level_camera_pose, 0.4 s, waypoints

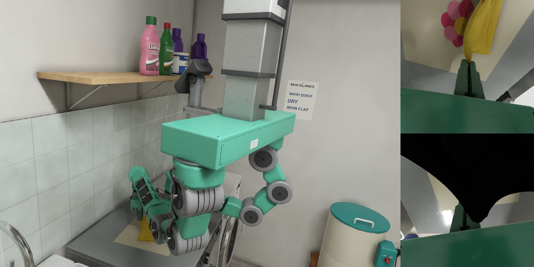R -117 752 1138, -17 98 3, 16 0 99, 3. L -234 771 1156, 5 100 -1, -16 -1 -99, 3. Base. Camera 841, 2 25 97, 100 -8 0
R471688534483598503516500599003 L441693539505600499484499401003 B500500500

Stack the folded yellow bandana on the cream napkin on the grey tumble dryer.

R473702550483599503517500599001 L444705552505600499483500402005
